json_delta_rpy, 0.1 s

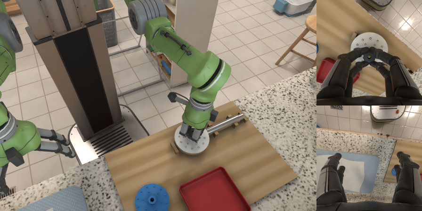R 441 -254 1043, 0 0 -100, 0 100 0, 126, tips 18 -74 147, 18 74 147, -18 74 147, -18 -74 147. L 530 146 932, 0 0 -100, -43 90 0, 0, tips 19 7 146, 18 -7 145, -18 -7 145, -18 8 145. Camera 759 -141 1531, -50 34 -80, 56 83 1

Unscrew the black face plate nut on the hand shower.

{"right": {"position": {"x": 0.0, "y": -0.1, "z": 0.0}}, "left": {"position": {"x": -0.6, "y": -0.2, "z": 0.0}, "rotation": {"roll": 0.0, "pitch": 0.2, "yaw": 11.6}}}
